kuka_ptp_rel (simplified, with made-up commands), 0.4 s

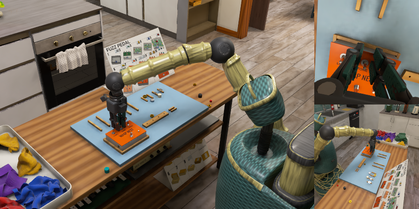R joints 141 -4 57 82 -31 -73 59, 653 251 82, 0 0 -100, 4 -100 0, 23. Torso joints 280. Base. Camera -418 999 1080, 60 -56 -57, -68 -73 0

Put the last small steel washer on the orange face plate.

PTP_REL {A1 0.95, A2 1.71, A3 1.10, A4 -2.19, A5 0.09, A6 -4.05, A7 -1.30}
